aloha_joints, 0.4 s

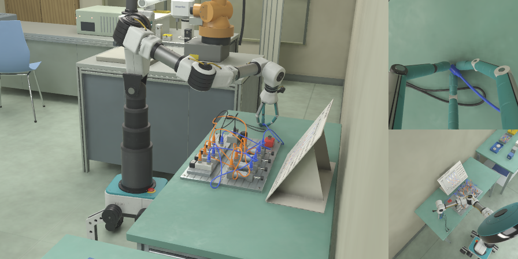R joints 70 22 -76 80 84 -79 126, 630 14 15, -10 33 -94, 28 -90 -34, 11, tips 0 -12 199, 10 6 200, -10 6 200. Torso joints 342. Base. Camera 684 -2142 787, -17 92 -36, 98 19 3
[1.215, 0.382, -1.325, 1.393, 1.467, -1.375, 2.206, 0.06, 0.000, -0.012, 0.199, 0.010, 0.006, 0.200, -0.010, 0.006, 0.200, 0.342, 0.000, 0.000, 0.000]

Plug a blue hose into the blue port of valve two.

[1.241, 0.393, -1.307, 1.430, 1.483, -1.412, 2.234, 0.00, 0.000, -0.010, 0.198, 0.005, 0.003, 0.198, -0.006, 0.003, 0.198, 0.342, 0.000, 0.000, 0.000]
